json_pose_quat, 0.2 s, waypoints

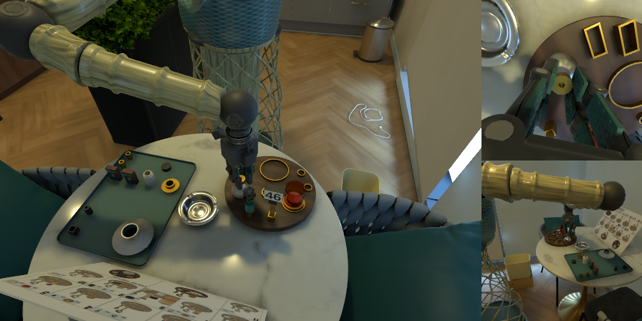R 677 -134 839, -1 0 -100, -37 93 1, 21. Camera 1169 -229 1431, -68 13 -72, 22 98 -3
{"arm": {"position": [0.677, -0.134, 0.839], "rotation": [0.004, 0.186, -0.983, -0.002], "gripper": 0.021}}

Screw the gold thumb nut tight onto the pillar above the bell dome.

{"arm": {"position": [0.678, -0.134, 0.835], "gripper": 0.015}}
